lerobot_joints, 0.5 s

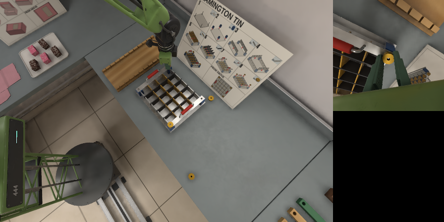R joints -20 53 94 0 33 45, 878 293 914, 0 0 -100, 43 90 0, 23. Torso joints 755. Base. Camera 781 -144 1556, 3 32 -95, 95 -30 -7
{"j1.pos": -19.7, "j2.pos": 52.8, "j3.pos": 94.0, "j4.pos": -0.2, "j5.pos": 33.0, "j6.pos": 45.3, "grip.pos": 22, "t1.pos": 755.0, "forward.pos": 0.0, "left.pos": 0.0, "turn_left.pos": 0.0}

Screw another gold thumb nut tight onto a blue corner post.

{"j1.pos": -19.7, "j2.pos": 52.8, "j3.pos": 94.1, "j4.pos": -0.2, "j5.pos": 33.0, "j6.pos": 65.3, "grip.pos": 14, "t1.pos": 755.0, "forward.pos": 0.0, "left.pos": 0.0, "turn_left.pos": 0.0}
